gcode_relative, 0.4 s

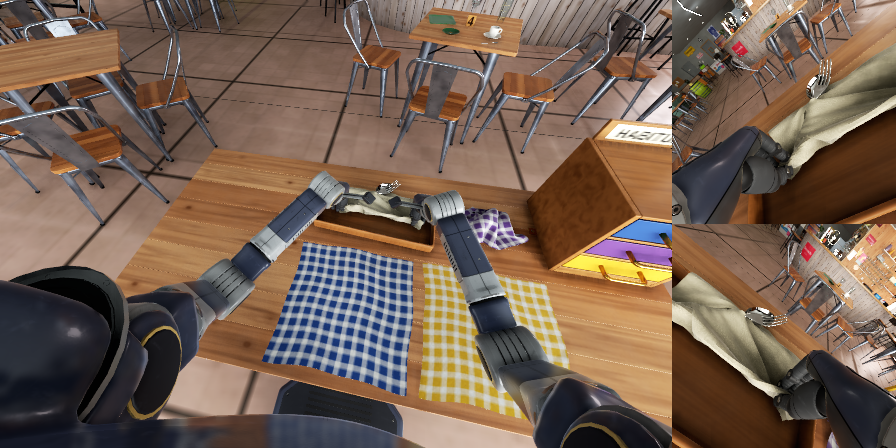R 610 -133 26, 1 0 -100, 100 0 1, 0, tips 16 41 125, 22 53 126, 4 49 126, -13 46 122, -28 49 110. L 612 100 28, 2 -1 -100, -100 1 -2, 0, tips 18 -49 123, 25 -61 128, 5 -41 121, -12 -47 122, -27 -49 110. Base. Head 12 54. Camera 105 14 661, 57 12 -81, 20 -98 0

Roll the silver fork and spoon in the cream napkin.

T1 G91 G1 X-5.9 Y-0.1 Z0.2 A0.1 B0.2 C0.0 S0.2
T2 G91 G1 X-6.1 Y-0.2 Z-0.1 A0.0 B0.2 C-0.1 S0.0
